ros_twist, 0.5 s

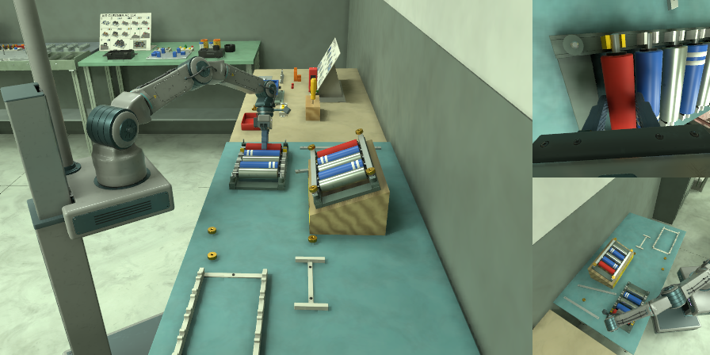R 653 171 896, -26 -36 -90, -52 -73 44, 39. Base. Camera -189 -1313 1637, 44 77 -46, 86 -51 -3

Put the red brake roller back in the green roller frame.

twist: {linear: {x: -0.002, y: 0.002, z: -0.011}, angular: {x: 0.00, y: 0.00, z: 0.00}}
gripper: {position: 0.030}
cmd_vel: {linear: {x: 0.000, y: 0.000}, angular: {z: 0.000}}
